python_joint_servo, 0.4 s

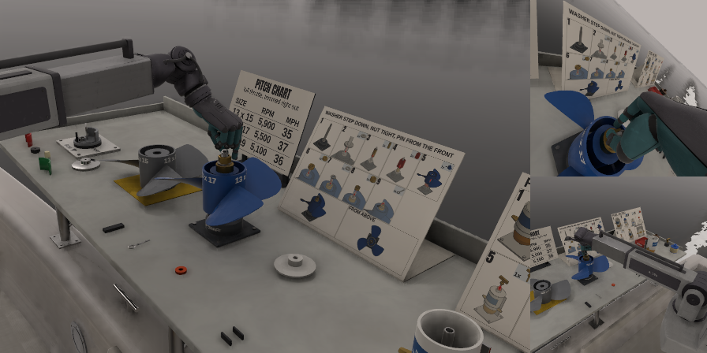R joints 7 92 192 -36 -80 75, 757 -194 1019, 2 -1 -100, 19 -98 2, 0, tips 24 39 118, 18 66 123, 7 33 70, -8 28 65, -17 31 56. Torso joints 694. Base. Camera -207 -883 1470, 79 48 -39, 53 -85 4
arm.servo_j([0.128, 1.606, 0.192, -0.629, -1.390, 1.308])
arm.gripper.move(0.000)
arm.move_thumb(0.024, 0.039, 0.118)
arm.move_index(0.018, 0.066, 0.123)
arm.move_middle(0.007, 0.033, 0.070)
arm.move_ring(-0.008, 0.028, 0.065)
arm.move_little(-0.017, 0.031, 0.056)
torso.move(0.694)
base.move(0.000, 0.000, 0.000)

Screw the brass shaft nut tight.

arm.servo_j([0.127, 1.602, 0.189, -0.628, -1.390, 1.305])
arm.gripper.move(0.036)
arm.move_thumb(0.001, 0.003, 0.120)
arm.move_index(0.015, 0.075, 0.123)
arm.move_middle(0.006, 0.035, 0.082)
arm.move_ring(-0.008, 0.030, 0.071)
arm.move_little(-0.017, 0.030, 0.066)
